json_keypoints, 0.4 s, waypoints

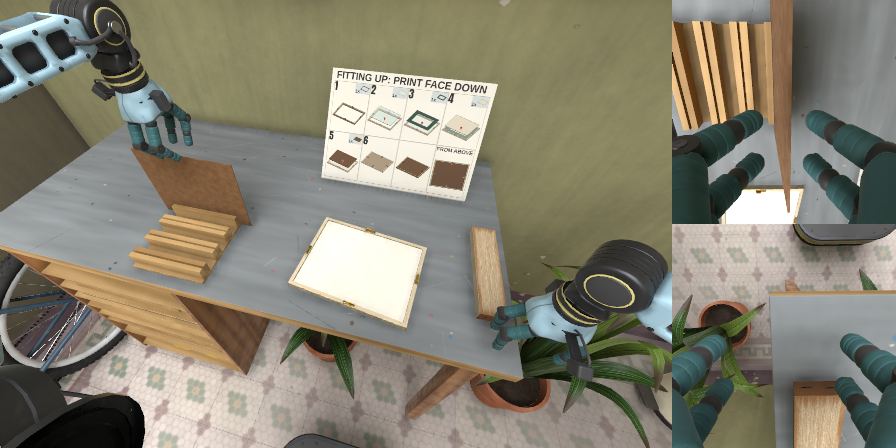R 386 -261 915, 0 0 -100, 0 100 0, 80, tips 19 -48 131, 19 48 131, -19 48 131, -19 -48 131. L 540 468 1094, 14 -2 -99, 99 -1 14, 29, tips 19 23 131, 19 -23 131, -19 -23 131, -19 23 131. Base. Head 14 49. Camera 129 20 1434, 64 16 -75, 25 -97 0
{"right": {"points": [386.1, -261.2, 1035.5, 386.0, -311.0, 915.5, 386.5, -211.3, 915.5], "thumb": [18.5, -48.2, 131.0], "index": [18.6, 47.8, 131.1], "middle": [-18.6, 47.9, 131.3], "ring": [-18.6, -47.9, 131.0]}, "left": {"points": [523.2, 469.7, 1212.9, 564.0, 467.4, 1097.4, 515.2, 468.2, 1090.6], "thumb": [18.8, 22.8, 130.9], "index": [18.6, -22.6, 131.0], "middle": [-18.6, -23.0, 131.2], "ring": [-18.6, 23.0, 131.2]}, "base": [0.0, 0.0, 0.000], "head": [0.249, 0.849]}

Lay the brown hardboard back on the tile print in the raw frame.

{"right": {"points": [386.2, -261.3, 1035.4, 386.1, -311.1, 915.4, 386.6, -211.5, 915.4], "thumb": [18.5, -47.9, 130.8], "index": [18.6, 48.2, 131.1], "middle": [-18.6, 48.0, 131.2], "ring": [-18.6, -48.0, 131.0]}, "left": {"points": [534.0, 500.9, 1215.0, 573.5, 501.1, 1099.0, 524.3, 501.3, 1092.9], "thumb": [18.8, 22.7, 131.0], "index": [18.6, -22.9, 131.1], "middle": [-18.6, -23.3, 131.3], "ring": [-18.6, 23.3, 131.2]}, "base": [0.1, 0.0, 0.000]}
